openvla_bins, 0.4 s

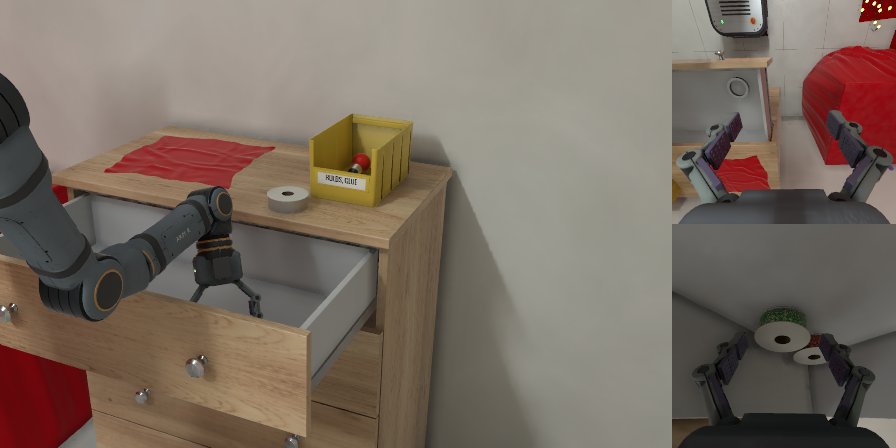R -191 196 1287, 14 99 -2, 93 -12 34, 93. L -779 -228 1313, -2 92 40, -92 -17 35, 106. Camera 1512, 2 -92 -40

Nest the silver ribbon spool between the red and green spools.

136 102 140 133 84 111 235 128 128 128 128 128 128 255
